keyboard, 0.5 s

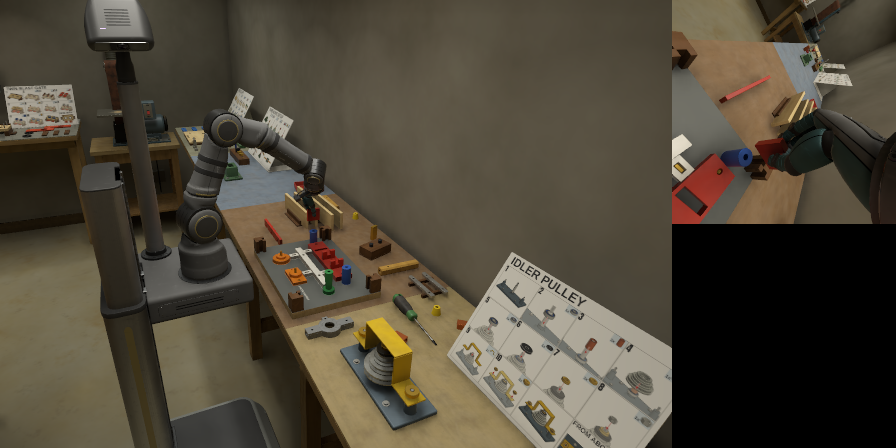R -69 617 1422, 24 96 11, -44 0 90, 6, tips 13 29 105, 18 48 105, 3 46 106. Base. Camera 765, 1 42 91, 100 -2 0

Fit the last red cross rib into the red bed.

> x6 B 0 -69 -0.1
